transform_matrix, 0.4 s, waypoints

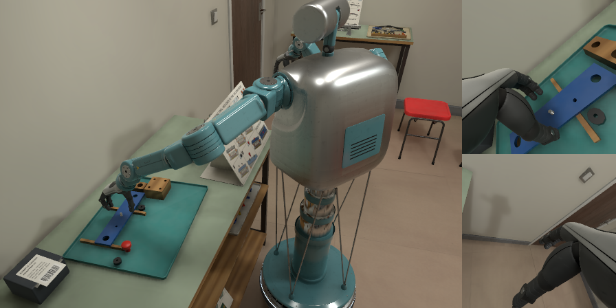R 515 -181 242, 0 0 -100, 100 0 0, 96, tips 15 -12 123, 21 106 124, 4 106 125. L 215 743 65, 0 0 -100, -69 -72 0, 68, tips 15 -5 124, 24 -88 125, 6 -88 125. Base. Camera -771 836 898, 72 -40 -57, -50 -86 -3
right matrix: 0.000 1.000 0.003 0.515 1.000 0.000 0.003 -0.181 0.003 0.003 -1.000 0.242; gripper: 0.096; thumb: 0.015 -0.012 0.123; index: 0.021 0.106 0.124; middle: 0.004 0.106 0.125
left matrix: 0.724 -0.689 -0.001 0.215 -0.689 -0.724 -0.002 0.743 0.000 0.002 -1.000 0.065; gripper: 0.068; thumb: 0.015 -0.005 0.124; index: 0.024 -0.088 0.125; middle: 0.006 -0.088 0.125
base: 0.000 0.000 0.000

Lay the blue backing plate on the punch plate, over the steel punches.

left matrix: 0.722 -0.692 0.000 0.219 -0.692 -0.722 0.006 0.745 -0.004 -0.004 -1.000 0.026; index: 0.024 -0.089 0.125
